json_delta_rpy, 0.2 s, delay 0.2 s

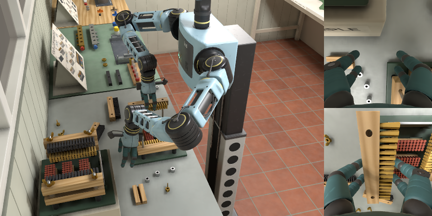R 257 -98 154, 0 0 -100, 0 100 0, 51, tips 19 -32 131, 19 35 131, -19 35 131, -19 -33 131. L 413 166 98, 24 0 -97, -2 -100 0, 72, tips 19 44 132, 19 -44 131, -19 -44 131, -19 44 131. Base. Camera 513 1227 1115, -19 -78 -59, -97 24 -1

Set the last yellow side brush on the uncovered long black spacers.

{"right": {"position": {"x": 0.0, "y": 0.2, "z": -0.4}, "grip": 0.33}}
